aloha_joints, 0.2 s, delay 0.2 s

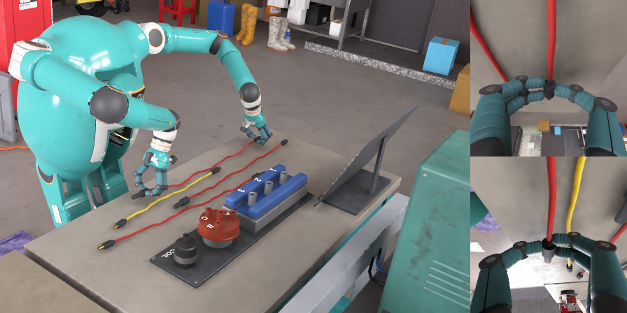R joints 93 26 -100 107 85 -86 105, 319 -75 22, -1 -37 -93, 100 -8 2, 13, tips 0 -17 129, 12 11 129, -12 15 131. L joints 26 82 -39 110 56 -84 34, 352 512 19, 2 39 -92, -100 6 0, 11, tips 0 16 130, 12 -13 130, -12 -13 131. Torso joints 485. Base. Camera 1305 -1166 922, -47 76 -45, 82 57 10
[0.460, 1.438, -0.686, 1.917, 0.983, -1.473, 0.594, 0.09, 0.000, 0.016, 0.130, 0.012, -0.013, 0.130, -0.012, -0.013, 0.131, 1.626, 0.458, -1.746, 1.869, 1.476, -1.494, 1.840, 0.10, 0.000, -0.017, 0.129, 0.012, 0.011, 0.129, -0.012, 0.015, 0.131, 0.485, 0.000, 0.000, 0.000]

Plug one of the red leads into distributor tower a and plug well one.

[0.449, 1.594, -0.522, 1.992, 1.250, -1.437, 0.634, 0.00, 0.000, 0.006, 0.124, 0.012, -0.006, 0.127, -0.012, -0.002, 0.125, 1.729, 0.558, -1.577, 1.944, 1.518, -1.461, 1.916, 0.00, 0.000, -0.006, 0.123, 0.012, 0.004, 0.126, -0.012, 0.003, 0.126, 0.485, 0.000, 0.000, 0.000]
